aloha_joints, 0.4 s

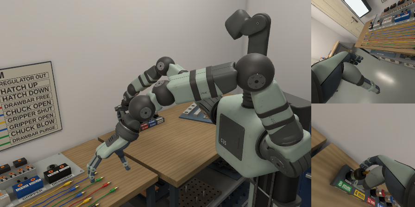R joints 145 47 -31 80 24 -8 8, 377 -702 950, -2 2 -100, 23 -97 -2, 42, tips 12 12 105, 20 66 105, 6 66 105, -8 33 56. L joints 153 1 31 91 32 -26 0, 571 73 1155, 0 0 -100, -100 0 0, 81, tips 13 10 103, 18 -89 104, 3 -89 105, -11 -90 102. Torso joints 742. Base. Camera 644 697 1579, -30 -89 -35, -94 33 -3
[2.676, 0.015, 0.548, 1.587, 0.551, -0.446, -0.005, 1.00, 0.013, 0.010, 0.103, 0.018, -0.089, 0.104, 0.003, -0.089, 0.105, -0.011, -0.090, 0.102, 2.525, 0.821, -0.541, 1.390, 0.424, -0.144, 0.134, 0.52, 0.012, 0.012, 0.105, 0.020, 0.066, 0.105, 0.006, 0.066, 0.105, -0.008, 0.033, 0.056, 0.742, 0.000, 0.000, 0.000]

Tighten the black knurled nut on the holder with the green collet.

[2.673, 0.014, 0.547, 1.583, 0.550, -0.446, -0.006, 1.00, 0.013, 0.010, 0.103, 0.018, -0.089, 0.104, 0.003, -0.089, 0.105, -0.011, -0.090, 0.102, 2.707, 1.009, -0.840, 1.238, -0.283, -0.393, -0.671, 0.51, 0.013, 0.011, 0.105, 0.020, 0.066, 0.105, 0.006, 0.066, 0.105, -0.008, 0.033, 0.055, 0.742, 0.000, 0.000, 0.000]
